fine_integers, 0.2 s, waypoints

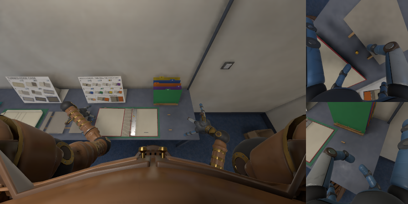R 408 -332 165, 65 30 -70, -15 -85 -50, 24, tips 0 -22 163, 146 0 158, 0 22 163, -144 0 159. L 446 632 52, 0 0 -100, -10 99 0, 76, tips 0 54 179, 144 0 160, 0 -41 173, -146 0 157. Base. Head 0 60. Camera 99 1 1011, 50 0 -87, 0 -100 0
40785,-33232,16514,-25088,4456,-8796,2429,0,-2200,16256,14571,-2,15756,-23,2189,16294,-14413,10,15932,44566,63238,5209,1579,-31348,2,7555,0,5386,17878,14388,7,15955,-8,-4129,17277,-14622,20,15742,0,0,0,-10,10513

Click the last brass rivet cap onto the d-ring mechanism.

40796,-33244,16505,-25087,4456,-8795,2432,0,-2206,16253,14543,-2,15789,-22,2196,16289,-14659,10,15692,44561,63207,5000,1442,-31344,12,5576,0,4186,17378,14617,7,15734,-8,-2929,16277,-14622,21,15761,-3,-6,-2,-8,10513
